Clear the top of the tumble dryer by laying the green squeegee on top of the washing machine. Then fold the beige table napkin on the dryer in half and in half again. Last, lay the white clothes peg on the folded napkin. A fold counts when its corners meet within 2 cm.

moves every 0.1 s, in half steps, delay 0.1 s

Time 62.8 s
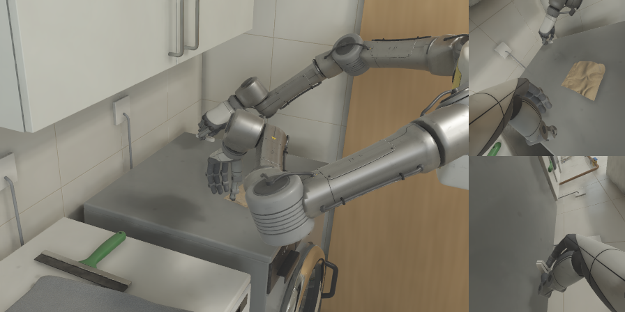C525 R482682675459581542428500431004t517537622i518567624m507548572r489544564e595600655 L497667553504600492546492411036t514476634i525423635m506424636r489423632e524614447

L483492482
hold
L502500500500500500500
hold
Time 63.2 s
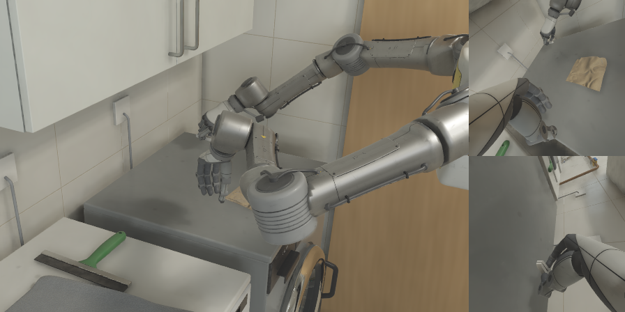C525 R482682675459581542428500431004t517537622i518567624m507548572r489544564e595600655 L494667551504600492544492410036t514476634i525423635m506424636r489423632e524612445

hold
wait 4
R506498497 L517500516500494498500
L534504535498488498500
L553510556496482499500e493528560
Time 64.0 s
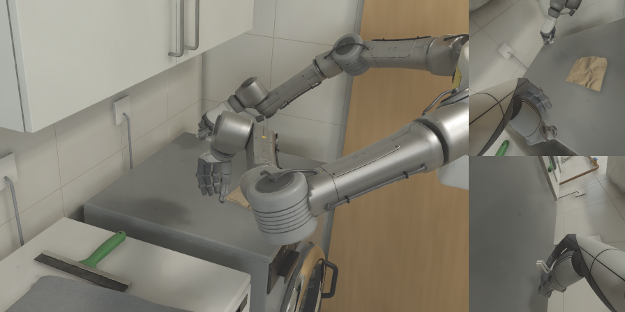C525 R482682675459581542428500431004t517537622i518567624m507548572r489544564e595599655 L496667553505600492546491412036t514476634i525423635m506424636r489423632e523614448

L566514571495478497500
R504498499 L573516580495476497500
L573516582495474497500
L575514581495474497500
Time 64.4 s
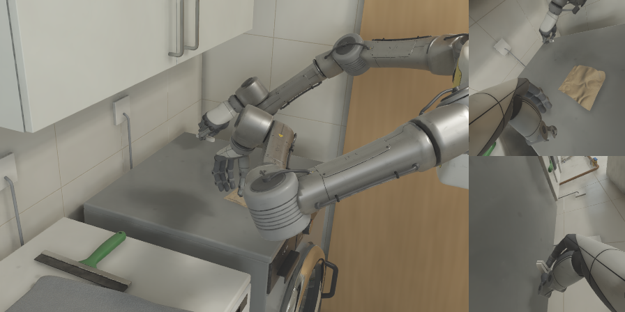C525 R482682675459581542428500431004t517537622i518567624m507548572r489544564e595600655 L510670568508599490559487420036t514476634i525423635m506424636r489423632e523622465

L575514581495472497500
L575514581495474497500e517532609
L575516581495474497500e523528610
L571516576495476497500e528524603
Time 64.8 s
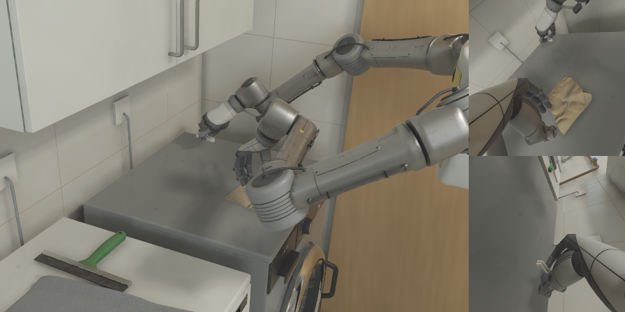C525 R482682675459581542428500431004t517537622i518567624m507548572r489544564e595600655 L525673585513598489573482434036t514476634i525423635m506424636r489423632e527630488

L563518565497478496500e532522590
L539528544498484498500
L518540522
L501540508
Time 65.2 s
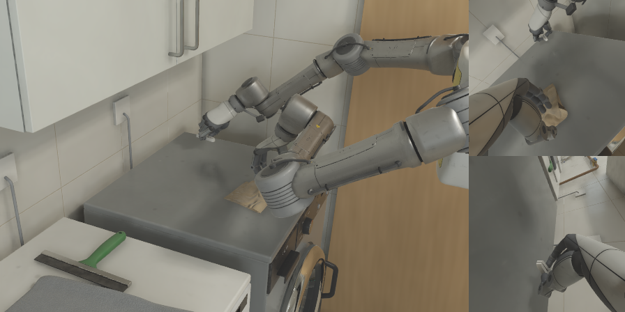C525 R483682676459581542428500431004t517537622i518567624m507548572r489544564e595599655 L536679597517598488581479445036t514476634i525423635m506424636r489423632e533634501

L494532503502500500500
L490526504
L490524504
Rt499503499m500500501r500500501 L492520503
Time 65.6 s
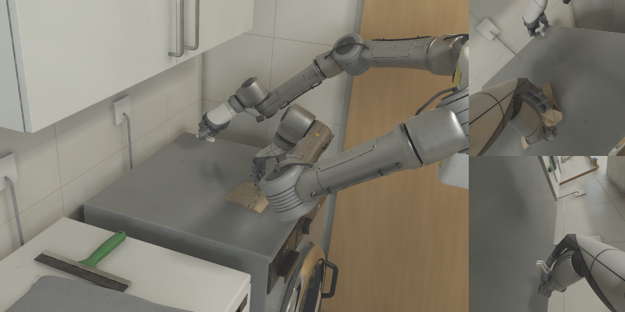C525 R482682675459581542428500431004t517537622i518567624m507548572r489544564e595599655 L534686599517598488581479445036t514476634i525423635m506424636r489423632e534636501

L496514501
L498508500
Rt499503500
Rt499503500 Li499500501
